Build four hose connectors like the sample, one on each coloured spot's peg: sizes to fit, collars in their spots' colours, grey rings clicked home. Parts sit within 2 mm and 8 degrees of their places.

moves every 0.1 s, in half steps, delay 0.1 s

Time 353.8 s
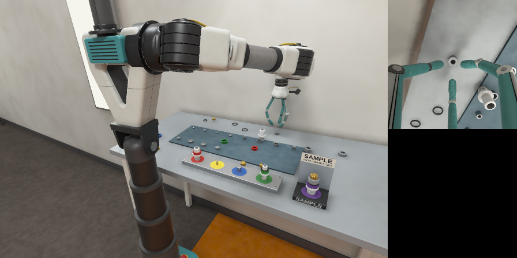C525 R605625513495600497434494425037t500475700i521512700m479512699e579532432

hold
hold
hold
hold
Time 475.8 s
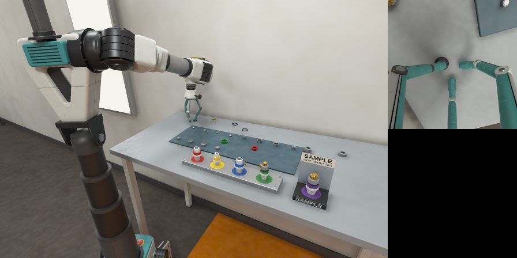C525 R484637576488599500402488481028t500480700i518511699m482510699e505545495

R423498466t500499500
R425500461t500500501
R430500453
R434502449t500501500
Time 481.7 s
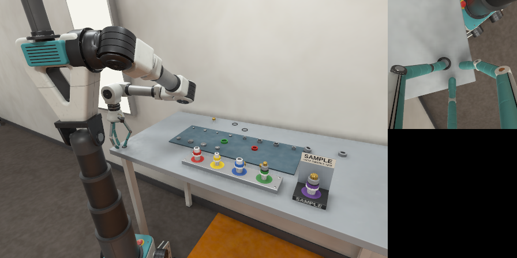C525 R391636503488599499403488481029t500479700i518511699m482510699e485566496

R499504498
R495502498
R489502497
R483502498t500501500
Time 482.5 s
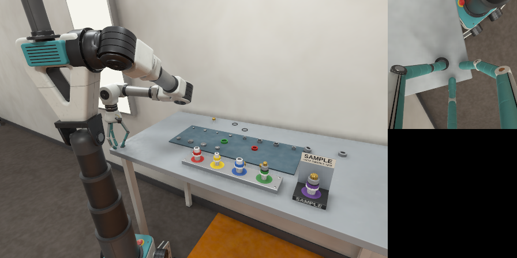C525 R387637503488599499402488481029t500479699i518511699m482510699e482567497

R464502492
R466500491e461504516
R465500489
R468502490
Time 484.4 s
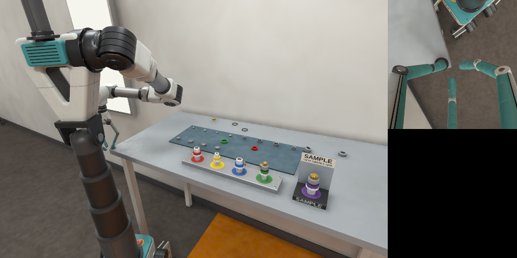C525 R374637500488599500402489481028t500480700i518511699m482510699e469570501

hold
hold
hold
hold
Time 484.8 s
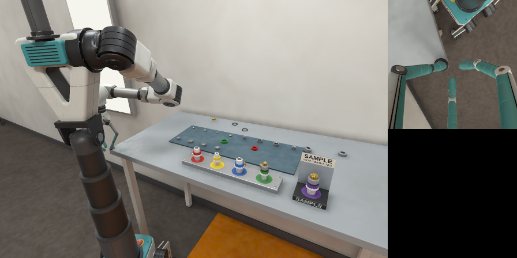C525 R374637499488599499402488481028t500480699i518511699m482510699e469570501

R501500497
R500500496
hold
R501498497
R502496499
R504492498
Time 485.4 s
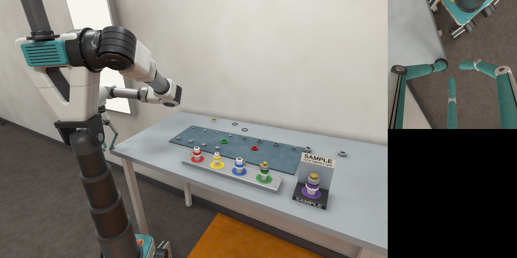C525 R373637499488599499402488481028t500480699i518511699m482510699e469570501

R507486501502500495500
R513484502503500489500t500496500i502501500m497502500
R518486504504500482500t500492500i506503500m494504500
R524492508505500479500
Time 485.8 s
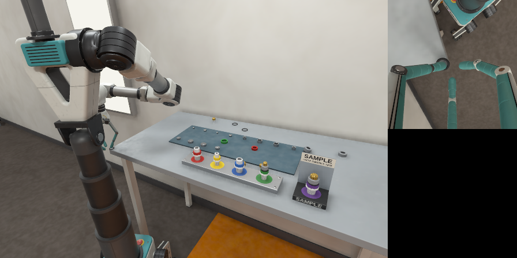C525 R374635500490600500402490481030t500479699i518511699m481510699e468569502

R526500507506500477500
R525506505506500477500
R515508503506500477500
R507508501505500479500
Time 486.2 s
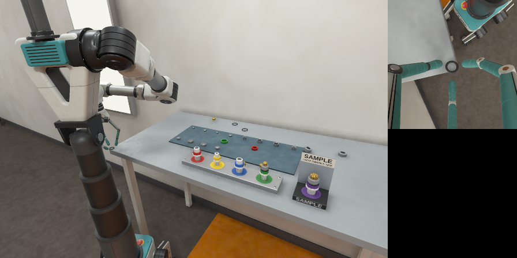C525 R378634501501600502402501481042t500472699i524514699m476514699e464567505

hold
hold
hold
hold
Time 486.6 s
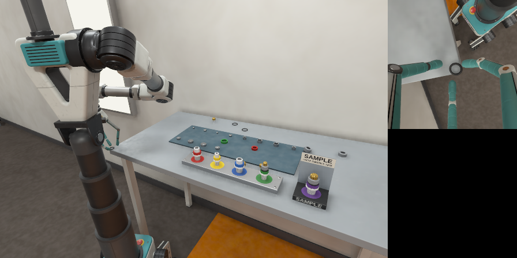C525 R380636502511599505402512481043t500472699i524514699m476514699e459566507

R501500497
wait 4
R502502495
hold
hold
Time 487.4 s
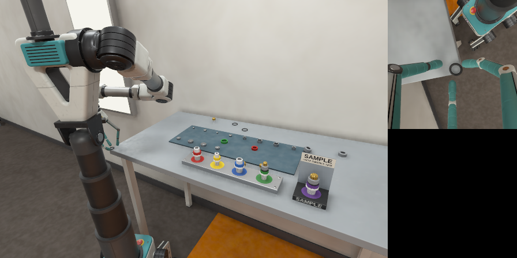C525 R380636501511599505403512481043t500472699i524514699m476514699e459566507

R501500497
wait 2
R504502498
R505504497
R505508497
R504510498
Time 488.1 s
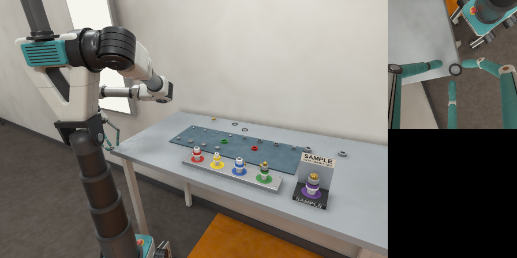C525 R380636501511599505403512481043t500472699i524514699m476514699e459567507

R504510498
R502508499
hold
hold
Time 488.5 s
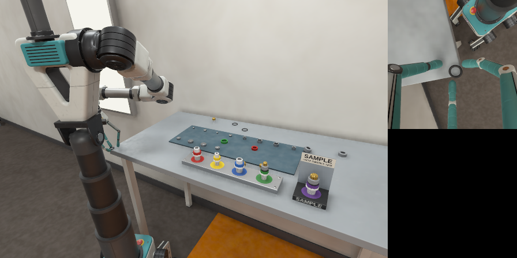C525 R380638501511599505403512481043t500472699i524514699m476514699e459567506

hold
Rt500502500i498499500m502499500
Rt500504500i496498500m504498500
Rt500504500i496498500m504498500
Rt500504500i496498500m504498500
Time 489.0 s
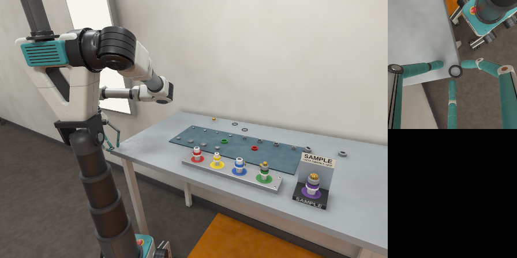C525 R380638501511599505403512481037t500475699i521512699m479512699e459567506

Rt500502500
Rt500506499i492495498m507495498
Rt500508498i489494497m510494497
hold
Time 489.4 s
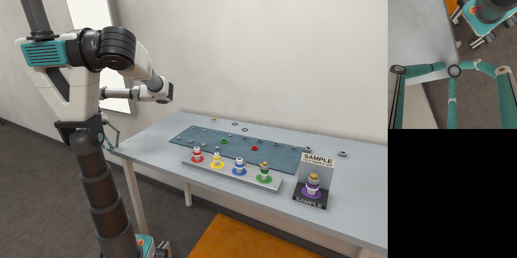C525 R380638501511599505403512481027t500481699i518510699m483509699e459567506

Rt500497501i500501500m499502501
R504502498m498503501
Rt500495502i501502501m498504502
Rt500499501i500501501
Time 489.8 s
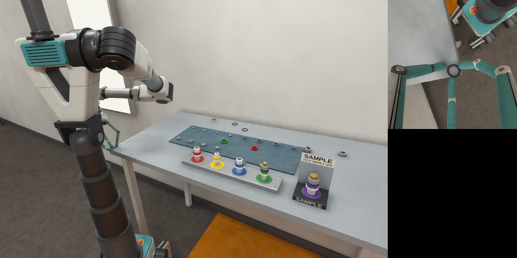C525 R380638501511599505403512481028t500480699i518510699m482510699e459567506

Rm501500500
Ri499500500
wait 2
R504498498i498499499m501499499
R504496498
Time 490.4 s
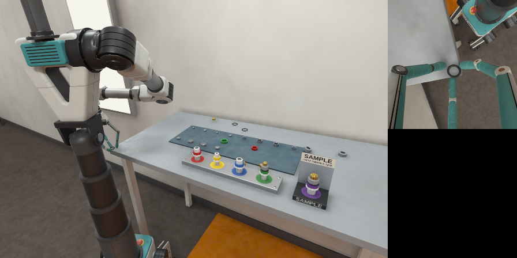C525 R380638501511599505403512481030t500480700i519511700m482511700e459567506

Ri498498499m501498499
R504494500
R504494500
R506494499m500500501
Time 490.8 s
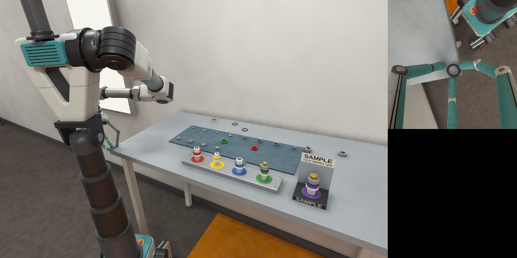C525 R381637501511599505403512481028t500480700i518510699m482510699e459567506

hold
hold
Ri500500501
hold
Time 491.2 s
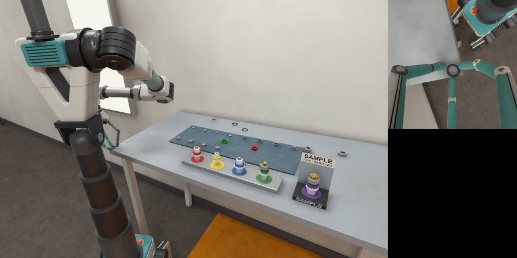C525 R381637502511599505403512481028t500480700i517510699m482510700e460567506

hold
hold
Ri500500499
hold
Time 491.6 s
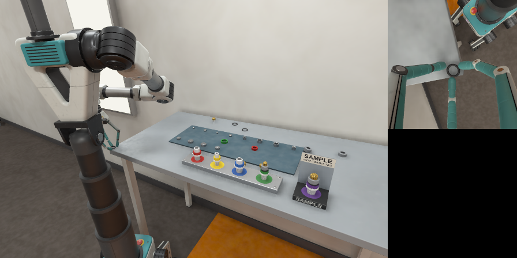C525 R381637501511599505403512481028t500480700i517510700m482510700e460567506

hold
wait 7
R501500497
R498500496
R496502497
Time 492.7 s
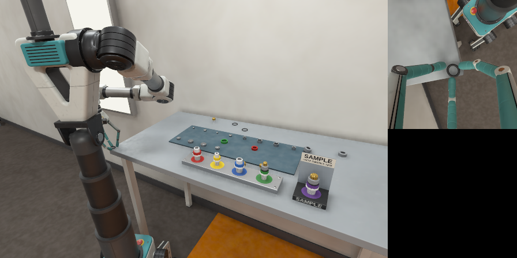C525 R381637501511599505403512481028t500480700i518510699m482510700e460567506

R495504496
R495506496
R495506496
R495504496
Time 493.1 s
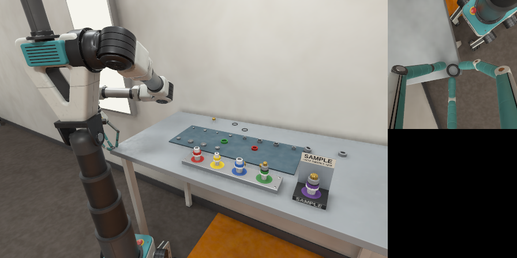C525 R380637501511599505403512481028t500480700i518510699m482510700e459567506

R495502496
R496500497
hold
hold
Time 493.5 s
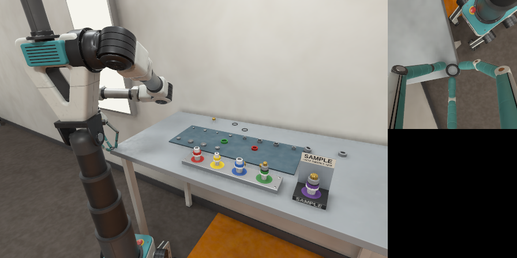C525 R379638501511599505403512481028t500480700i517510699m482510700e458567506

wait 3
R501500497
R498500496
hold
hold
R500498496
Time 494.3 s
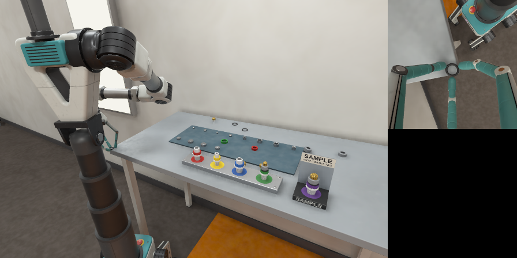C525 R379638501511599505403512481028t500480700i517510699m482510700e457568506

hold
hold
hold
hold
R501500497
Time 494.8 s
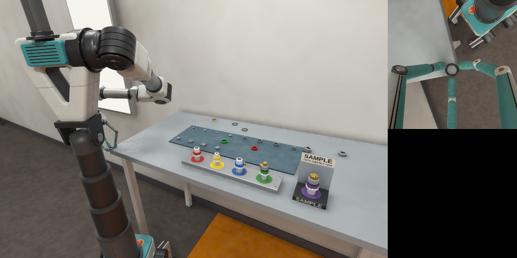C525 R378638501511599505403512481028t500480700i517510699m482510700e457568506

R498502496
hold
hold
hold
hold
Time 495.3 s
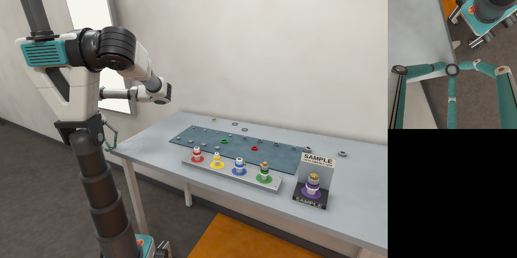C525 R378638500511599505403512481028t500480700i517510699m482510700e457568506

hold
R504500500
hold
R506500499
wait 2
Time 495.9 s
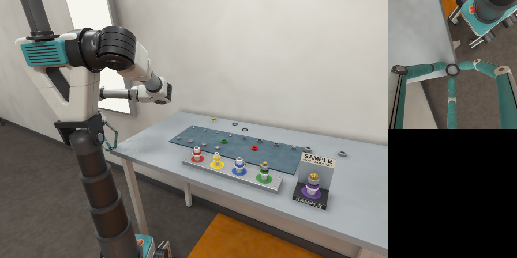C525 R378638501511599505403512481028t500480700i517510699m482510700e457568506

hold
Rt500498500i502501501m498502500
Rt500493500i506504501m494504500
Ri506504500
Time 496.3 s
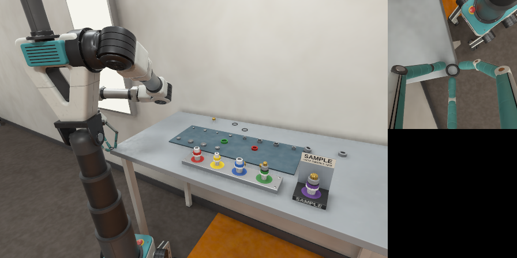C525 R379638501511599505403512481031t500478700i519511700m481511700e457568506

hold
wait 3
R504500498
R504500500
R507500501
